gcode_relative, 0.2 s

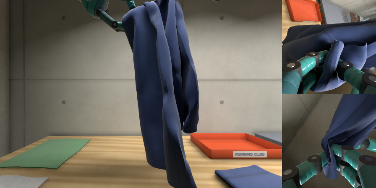R 518 -107 647, 16 95 -27, -79 -4 -61, 0, tips 0 -8 146, 12 9 148, -12 7 148. L 499 20 519, 15 -87 -47, -26 -49 83, 0, tips 0 11 146, 12 -6 147, -12 -4 147. Base. Head 0 0. Camera 198 0 315, 100 0 0, 0 -100 0

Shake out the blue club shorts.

T2 G91 G1 X-0.1 Y-3.7 Z4.8 A0.0 B0.0 C0.0 S73.0
T2 M100 (thumb) 0.0 44.1 5.9
T2 M100 (index) 0.0 -42.2 3.4
T2 M100 (middle) 0.0 -40.2 3.4
